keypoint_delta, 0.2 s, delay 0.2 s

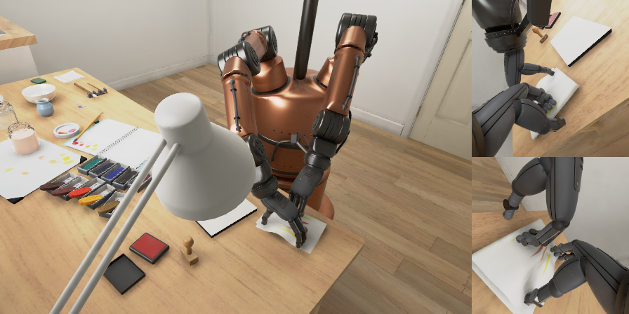R 131 584 518, 0 100 -4, 85 -2 -52, 81, tips 13 -9 103, 18 89 104, 4 91 105, -11 90 102. L 178 571 593, 7 99 9, 58 -11 81, 26, tips 13 -20 105, 17 -59 105, 3 -59 105, -11 -59 102. Camera 594, 2 58 81, 100 -3 0

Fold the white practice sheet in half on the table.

R500505500501500501501500501t500504501i500500500m500497501 L504505504502499503497500495t500500500i500500500m500499500r500500500
